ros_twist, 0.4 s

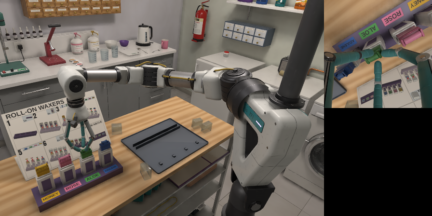R 594 -267 175, -1 0 -100, 89 -47 -1, 17, tips 0 -16 199, 12 7 199, -13 7 199. Base. Camera 395 517 811, -13 -86 -49, -99 11 6

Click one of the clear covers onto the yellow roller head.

twist: {linear: {x: -0.003, y: -0.007, z: 0.019}, angular: {x: 0.00, y: 0.00, z: -0.02}}
gripper: {position: 0.028}
thumb: {thumb_x: 0.000, thumb_y: -0.004, thumb_z: 0.000}
index: {index_x: 0.007, index_y: 0.005, index_z: 0.000}
middle: {middle_x: -0.004, middle_y: 0.002, middle_z: 0.000}
cmd_vel: {linear: {x: 0.000, y: 0.000}, angular: {z: 0.000}}
